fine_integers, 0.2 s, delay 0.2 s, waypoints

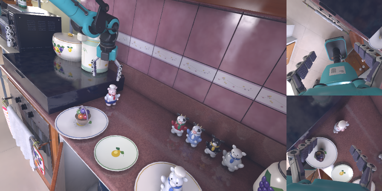R 517 -522 212, 23 -3 -97, -15 -99 0, 103. L 503 -56 291, 0 0 -100, 0 -100 0, 116. Camera -249 -570 560, 86 -17 -48, -9 -98 20
51697,-52236,21188,30967,-2343,3615,10299,50269,-5631,29069,-31403,-5,18,11600

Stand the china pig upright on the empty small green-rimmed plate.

56479,-55051,15988,30733,-2623,4231,10300,50256,-5609,29096,-31406,-5,14,11600
